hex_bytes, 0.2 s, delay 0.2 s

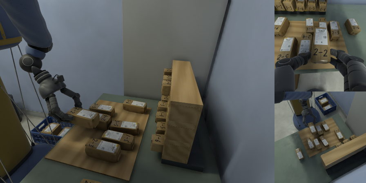R -271 392 531, 60 77 -21, -33 0 -95, 51, tips 0 -37 176, 15 37 178, -15 37 177. Base. Camera 503, 1 47 88, 100 -2 0

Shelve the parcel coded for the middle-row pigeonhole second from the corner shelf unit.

932686851800800800C2A800800800800800800800800800800800800
